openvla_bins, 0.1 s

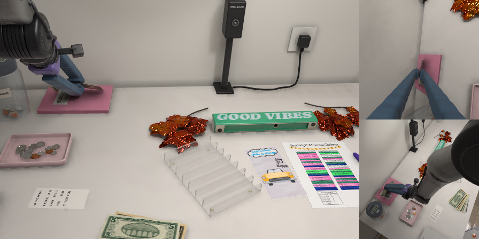R -320 -109 1030, -7 11 99, 2 99 -11, 1. Camera 1330, 3 -81 -58

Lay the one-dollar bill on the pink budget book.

128 128 128 128 128 128 0
